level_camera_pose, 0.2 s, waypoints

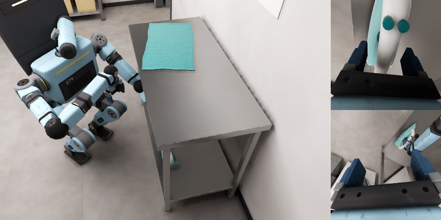R -304 1007 1058, 0 100 0, 54 0 84, 94. L -1 1558 1064, 0 100 0, 97 0 26, 69. Camera 1887, -1 73 68, 100 1 0
R424752515500600500554500584094 L500890516500600500597500526069

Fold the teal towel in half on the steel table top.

L498879515500600500597500526069
